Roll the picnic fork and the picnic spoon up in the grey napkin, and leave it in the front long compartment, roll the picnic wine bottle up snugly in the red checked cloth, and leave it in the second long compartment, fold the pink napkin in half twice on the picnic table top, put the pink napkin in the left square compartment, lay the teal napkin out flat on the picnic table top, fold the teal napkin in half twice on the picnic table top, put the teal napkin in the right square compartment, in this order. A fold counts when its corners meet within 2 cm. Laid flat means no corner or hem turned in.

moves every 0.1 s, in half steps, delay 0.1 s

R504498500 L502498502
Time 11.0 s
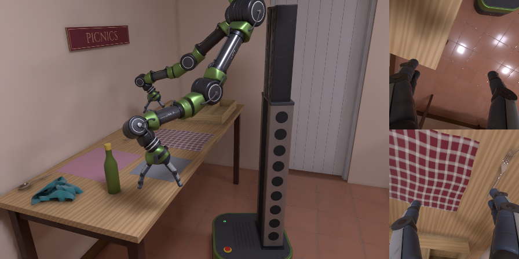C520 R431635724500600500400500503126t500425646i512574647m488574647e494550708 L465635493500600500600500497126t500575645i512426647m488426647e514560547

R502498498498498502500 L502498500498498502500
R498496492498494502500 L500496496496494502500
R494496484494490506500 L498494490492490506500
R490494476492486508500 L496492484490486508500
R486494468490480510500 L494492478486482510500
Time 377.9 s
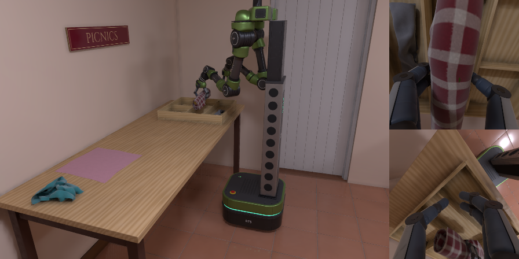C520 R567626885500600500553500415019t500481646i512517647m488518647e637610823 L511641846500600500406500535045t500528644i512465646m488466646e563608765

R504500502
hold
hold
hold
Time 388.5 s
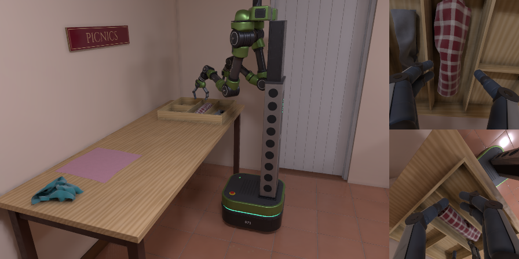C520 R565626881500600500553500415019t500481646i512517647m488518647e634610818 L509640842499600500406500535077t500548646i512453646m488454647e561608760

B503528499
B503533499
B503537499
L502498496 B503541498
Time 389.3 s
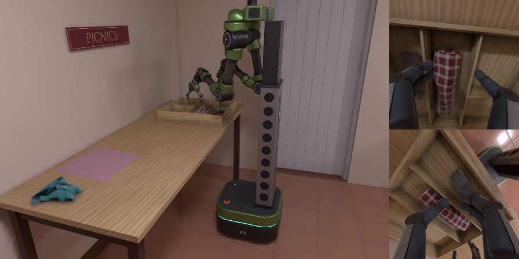C520 R551626849500600500552500415019t500481646i512517647m488518647e620610785 L495640811499600500407500536077t500548646i512453646m488454647e546608728

B505559498
B505562497
B505565497
B505567497
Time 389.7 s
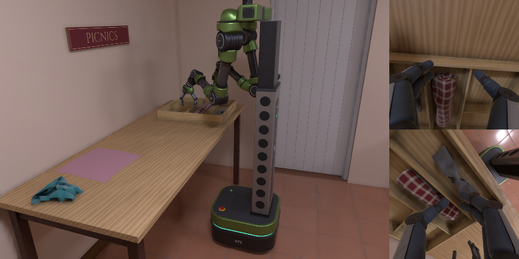C520 R540626825500600500552500414019t500481646i512517647m488518647e608610761 L483640787500600500407500537077t500548646i512453646m488454647e534608705

B505569498
B505571498
B506572497
B506573497
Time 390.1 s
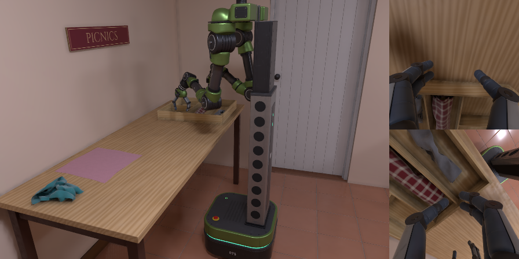C520 R527626797500600500551500414019t500481646i512517647m488518647e595610732 L470640760499600500407500538077t500548646i512453646m488454647e520608677

B506573497
B506574497
B506574497
B505574497
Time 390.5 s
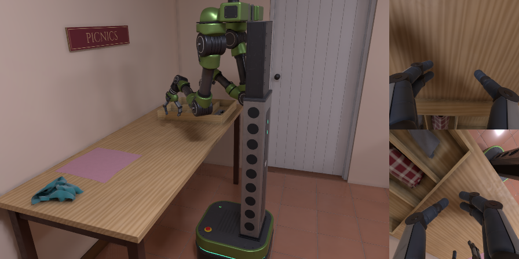C520 R514626769500600500550500413019t500481646i512517647m488518647e581610703 L456640732500600500408500539077t500548646i512453646m488454647e505608648

B505573497
B506572497
B506571497
B506570497
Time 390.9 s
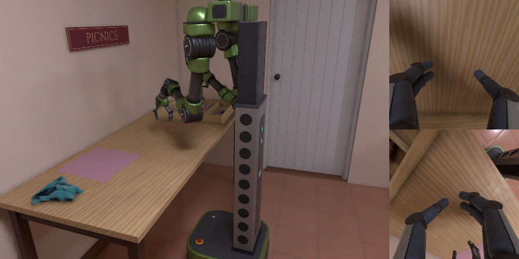C520 R500626740500600500549500413019t500481646i512517647m488518647e567610674 L442640704500600500408500539077t500548646i512453646m488454647e491608620

B505568497
B505566498
B505563498
B505560498
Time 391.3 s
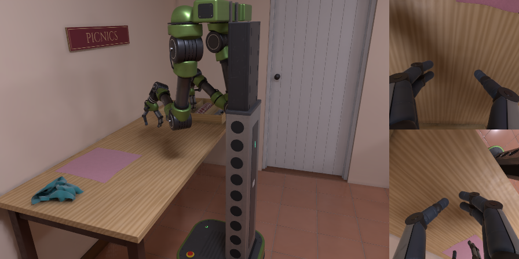C520 R487626715500600500549500413019t500481646i512517647m488518647e553610648 L429640679500600500408500540077t500548646i512453646m488454647e477608595

B504558498
B504555498
B504551497
B504547498
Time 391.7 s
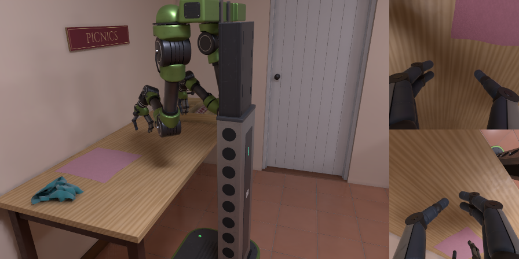C520 R477626693500600500548500412019t500481646i512517647m488518647e542610627 L418640658500600500409500541077t500548646i512453646m488454647e466608574

B503543498
B503539499
B503535499
B503531499
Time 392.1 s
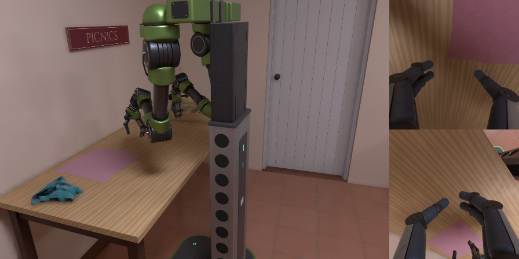C520 R469626678500600500548500412019t500481646i512517647m488518647e534610611 L410640643500600500409500541077t500548646i512453646m488454647e457608559

B502526499
B501521499
B501516499
B501512499
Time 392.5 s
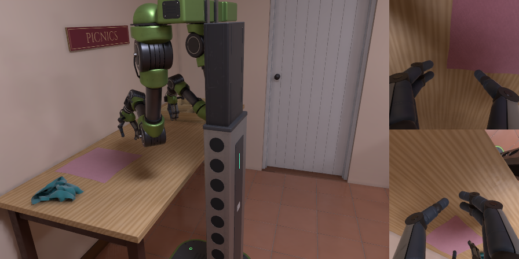C520 R465626669500600500547500412019t500481646i512517647m488518647e530610602 L406640634500600500409500541077t500548646i512453646m488454647e453608550

B501507500
hold
hold
hold
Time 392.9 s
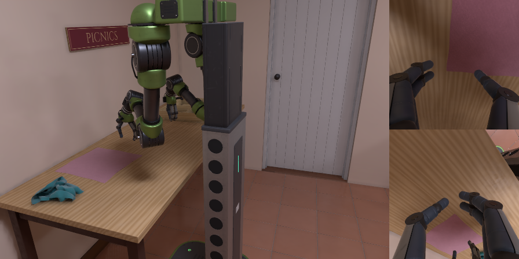C520 R464626668500600500547500412019t500481646i512517647m488518647e529610601 L405640633500600500409500541077t500548646i512453646m488454647e452608549

hold
hold
hold
R492502496500498500500t500496500i500504500m500504500 L494500494t500494500i500506500m500505500
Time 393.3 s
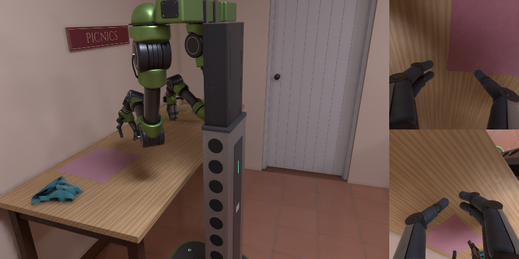C520 R464626668500600500547500412019t500481646i512517647m488518647e529610601 L405640633499600500409500541077t500548646i512453646m488454647e452608549

R480504496500496500500 L488500490t500488500i500512500m500511500
R466508494500492500500m500503500 L480502484t500488500i500512500m500511500
R452512491500490500500 L472504478500498500500t500488500i500512500m500512500
R436518487500486500500 L462506472t500488500i500512500m500512500
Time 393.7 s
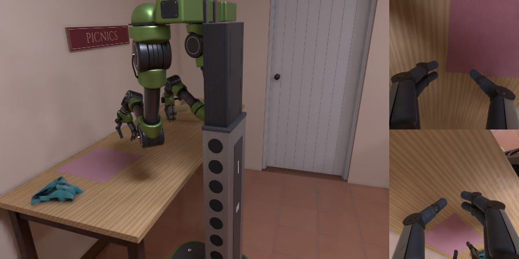C520 R459628668500600500551500414026t500478646i512521647m488521647e527611604 L402641631500600500409500541053t500535646i512465647m488465647e451608548

R424520485500486500500 L454506469t500488500i500512500m500512500
R418520483500484502500 L450508465500498500500t500497499i500502499m500503499
R416520481500482502500 L450508463t500489497i500508498m500509498
R414520481500482502500 L450508463500498500500t500498500i500502500m500502500
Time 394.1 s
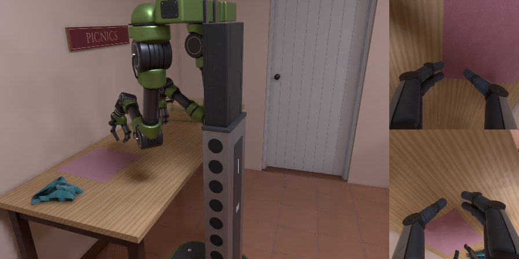C520 R446631666500600500558500419027t500477646i512521647m488521647e522612611 L394642626500600500408500540035t500526645i512474646m488474646e449608546

R414522481500482502500 L448508463t500489498i500508499m500509499
R412522481500482500500 L450508463502498500500t500500501i500500501m500501500
R412522481500482500500 L452510463t500495499i500503500m500504499
R410520479500482502500 L452510463500498502500t500504502i500500501m500499501
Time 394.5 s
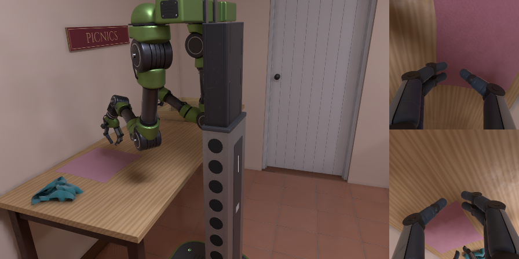C520 R431635663501600500566499425027t500477646i512521647m488521647e514613617 L385644620500600500408500539023t500519644i512478646m488479646e447609543

R410520479500482502500 L452510463500498502500t500503501
R412522481500482502500 L450510465
R414524483500482502500 L448508465500498500500
R414524483500482502500 L446508465500496500500
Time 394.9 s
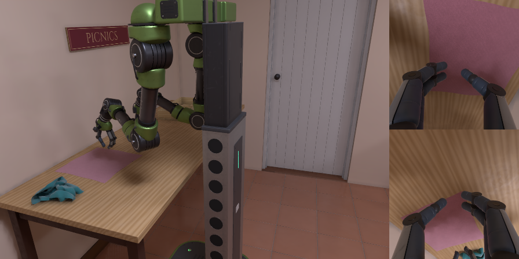C520 R416639660501600500574500432027t500477646i512521647m488521647e505614621 L377646615500600500408500538026t500522645i512479647m488479647e445609542

R414524481500484502500 L446508467
R412524481500482502500 L448510465
R412524483500482502500 L448510465500498500500
R414522485500482502500 L448510465
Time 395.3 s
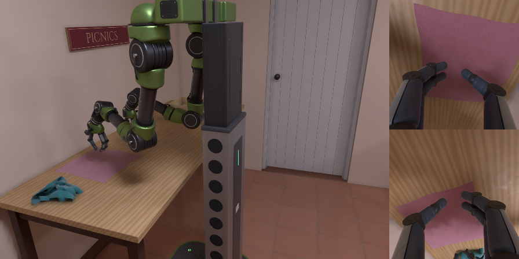C520 R401644657500600500580500440027t500477646i512521647m488521647e494612623 L368648609500600500407500537027t500522645i512479647m488479647e442608541

R414520485500484502500 L448508465
R414520483500482502500 L448508465500498500500
R414520483500482502500 L450506465
R422520485500484502500 L456506467500498502500
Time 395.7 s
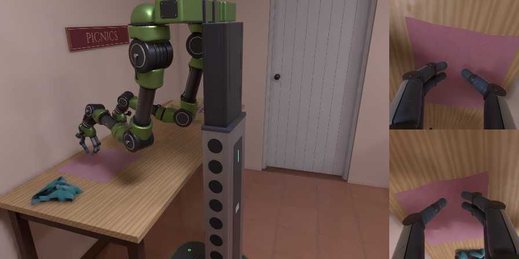C520 R386647655500600500586500449027t500477646i512521647m488521647e483610625 L358649604500600500407500536027t500522645i512479647m488479647e439607541

R432518487500486502500 L462504472
R448514489500490502500 L470502476500498502500
R462508492500492502500 L478502482
R480504496
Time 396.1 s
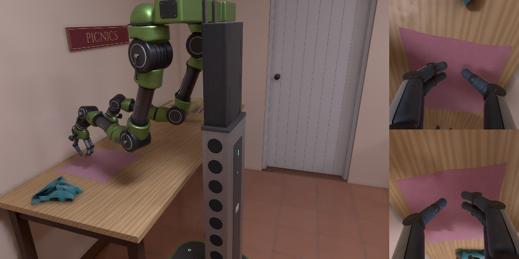C520 R376650653500600500589500455027t500477646i512521647m488521647e475607627 L352650600500600500406500535027t500522645i512479647m488479647e436607540

hold
L500498498
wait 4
R500500502 L502500502
hold
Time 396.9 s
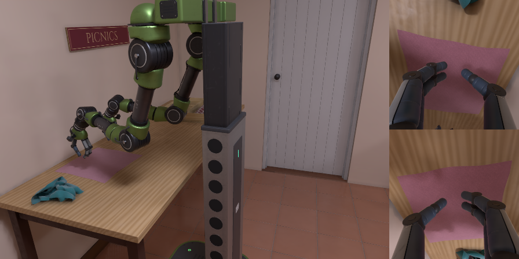C520 R375651653499600500590501456027t500477646i512521647m488521647e475607627 L352650599500600500406500535027t500522645i512479647m488479647e436607540

hold
R502498500
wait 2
R504502498 L502502498
R504508498 L502510498
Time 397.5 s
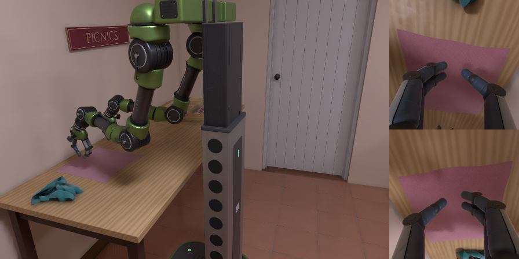C520 R375651654499600500590501456027t500477646i512521647m488521647e475607627 L352650599500600500406500535027t500522645i512479647m488479647e436607540

R504518498 L502520498
R502526498 L502530498
R504534500 L502534498502502500500
R502536500 L500536498
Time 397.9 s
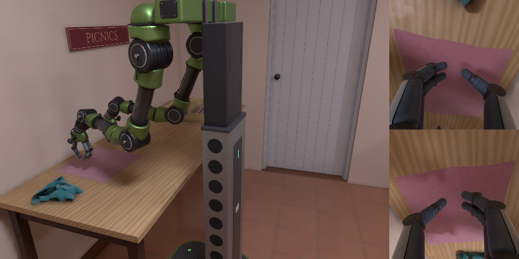C520 R375655653499600500590500456027t500477646i512521647m488521647e475607627 L352655599500600500406500535027t500522645i512479647m488479647e436607540

R502536500502498500500 L500536498
R502536498 L500538498
R502534498 L500538500
R504534498500500500500 L500536500
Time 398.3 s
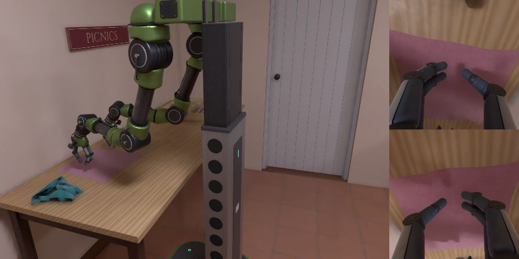C520 R375661653500600501590501456027t500477646i512521647m488521647e476607626 L351661599500600501407500536027t500522645i512479647m488479647e437607539

R502534498 L500536502500502500500
R502536498 L500536500
R502536500 L502536500
R502534500500498500500 L502534498
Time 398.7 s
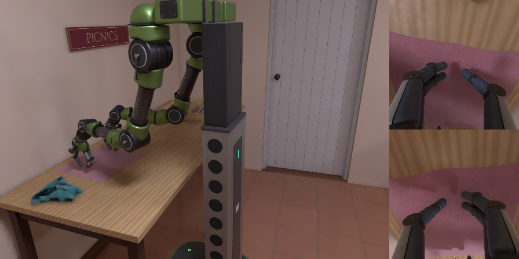C520 R375667653500600500590500456027t500477646i512521647m488521647e475607626 L351668599500600501407500537027t500522645i512479647m488479647e436607540

R504528500 L502528498
R502520498 L502522498
L502514498
R502504498
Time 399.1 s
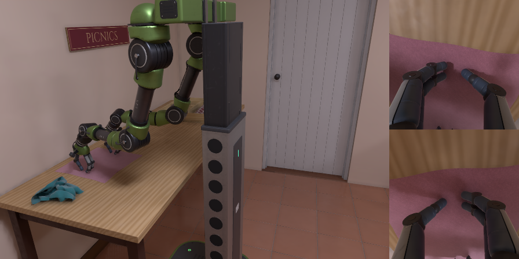C520 R375671653500600500590500457027t500477646i512521647m488521647e475607627 L351672599500600501407500537027t500522645i512479647m488479647e436607540

L502500500
hold
L502498500
hold
R502500500
R502502500 L502502500
R502504500 L502504498
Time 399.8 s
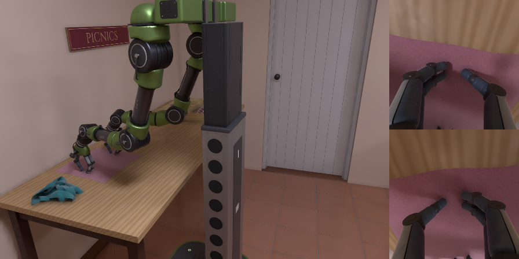C520 R375672653500600500590500457027t500477646i512521647m488521647e475607627 L351672599500600501407500537027t500522645i512479647m488479647e436607540

R502506500 L502506498
R502506500 L502506498
R500506500 L502508498
hold
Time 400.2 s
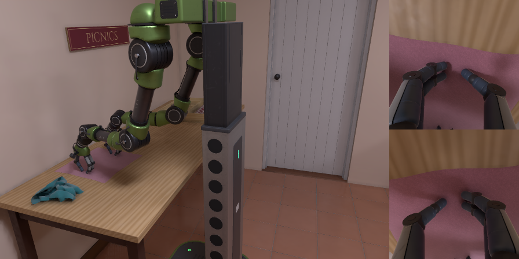C520 R375673653500600500590500457027t500477646i512521647m488521647e475607627 L351673599500600501407500537026t500522645i512479646m488479647e436607540

hold
Rt500500499
hold
hold
R502504498
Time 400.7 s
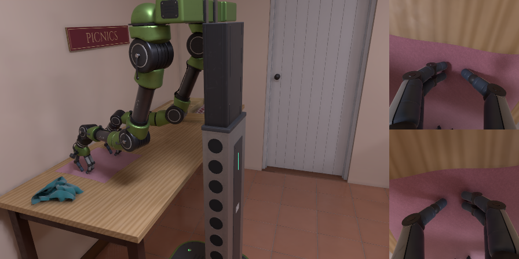C520 R375673653500600500590500457027t500478645i512521647m488521646e475607627 L351673599500600501407500537026t500522645i512479646m488479646e435607540

Rt500503500i500496500m500496500 Lt500496500i500503500m500504500
Rt500504501i500495500m500495500 L502506498t500495500i500504500m500505500
Li500504500
R502504500t500504500i500495500m500496500 L502504498t500495500i500504500m500504500
Rt500505500i500495500m500495500 Lt500495500i500504500m500504500
Rt500505500i500495500 Lt500495500i500504500m500504500
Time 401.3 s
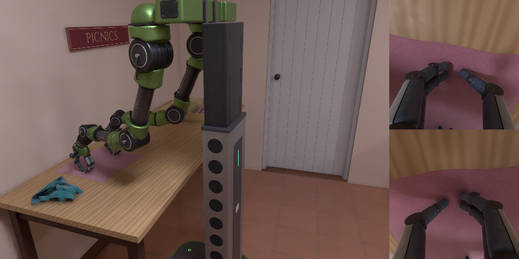C520 R375673653500600500590500457017t500482646i512516646m488516646e475607627 L351673599500600501407500537017t500517645i512483646m488483646e435607540

Rt500505500i500495500m500496500 Lt500495500i500504500m500504500
Rt500505500i500495500m500495500 L504506498t500495500i500504500m500504500
Rt500505500i500495500 Lt500495500i500504500m500504500
R504506498t500505500i500495500m500495500 Lt500495500i500504500m500505500
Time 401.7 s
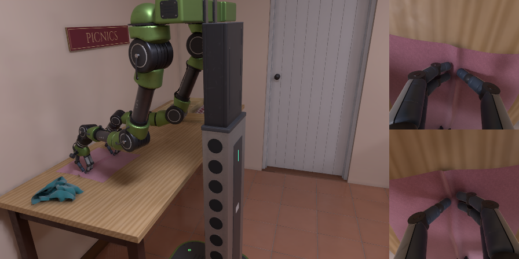C520 R375673653500600500590500457008t500487646i512511647m488512647e475607627 L351673599500600501407499537008t500513646i512487646m488487647e435607540

Rt500506500i500495500m500495500 Lt500495500i500504500m500505500
Rt500506500i500495500m500494500 Lt500495500i500505500m500505500
R502506500t500501500i500494500m500500499 Lt500499500i500505500m500506500
Rt500500499i500493499 L504506498i500506500m500507500
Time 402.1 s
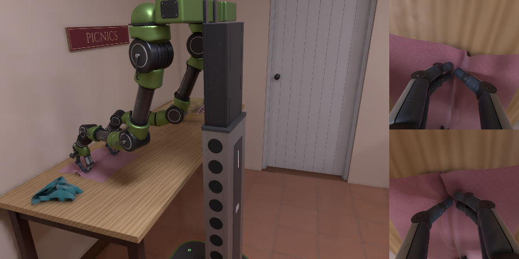C520 R375672653500600500590501457002t500490647i512508648m488510648e475607627 L351673599500600501407499537002t500509646i512490647m488490647e435607540

R504506500t500504499i500497499m500497499 Li500504499m500507499
Rt500508498i500496498m500494499 L502506498i500501499m500508499
R502504500t500511496i500494497m500492498 Lt500497499i500503499m500504499
Rt500511495m500491497 Lt500494497i500506498m500505497
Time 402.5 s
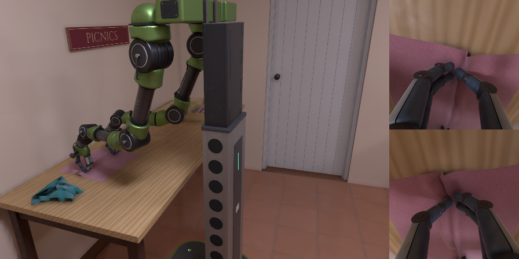C520 R375672653500600500590500457000t500491646i512507648m488510647e475607627 L351672600500600501407499537000t500510646i512491647m488494648e435607540

L502506496t500491496i500508497m500507496
Rt500509496 Lt500491496i500508497
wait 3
R502500500t500510496i500491496m500491497 L502500496t500491497i500508497m500508497
R502492498t500515493i500487494m500487495 L502492496t500487494i500512495m500512494
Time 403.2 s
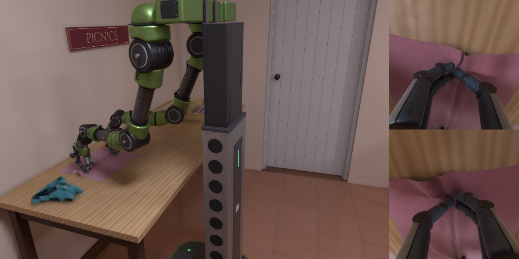C520 R375672653500600500590500457000t500492646i512508648m488509647e475607627 L351673599500600501407500537000t500508645i512493647m488494647e436607540

R502484498t500515492i500486493 L502484498t500486494
R504478498 L504478498m500513494
R504472498t500515492m500487494 L504472500
R502470500 L506472498
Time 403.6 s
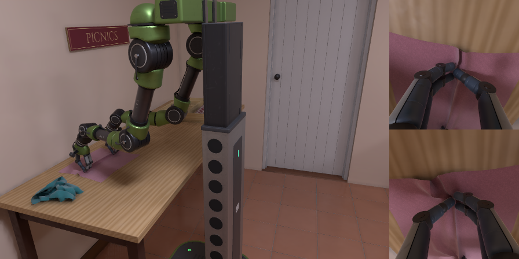C520 R375670653500600500590500457000t500493645i512507647m488509647e475607626 L351670599500600501407500537000t500507645i512494646m488494647e436607540

R502470500 L504470500
R500472500500502500500 L504472500
R500476500 L502474500
R502480498 L502480500498500500500
